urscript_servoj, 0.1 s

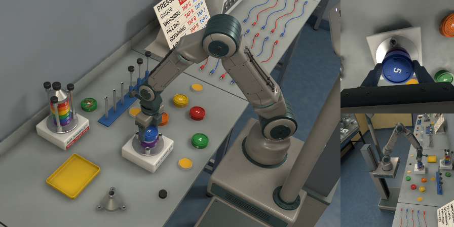R joints -32 33 -17 120 19 30 6, 467 135 125, 0 0 -100, -8 -100 0, 69. Torso joints 585. Base. Camera -51 996 1249, 32 -63 -71, -85 -52 8
servoj([-0.5652, 0.5691, -0.2958, 2.1020, 0.3309, 0.5158, 0.1020])
rq_move(95)
set_torso([0.585])
set_base([0.000, 0.000, 0.0000])

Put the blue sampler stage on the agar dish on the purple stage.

servoj([-0.5630, 0.5744, -0.2927, 2.1014, 0.3328, 0.5105, 0.0999])
rq_move(118)
set_base([0.000, 0.000, 0.0004])
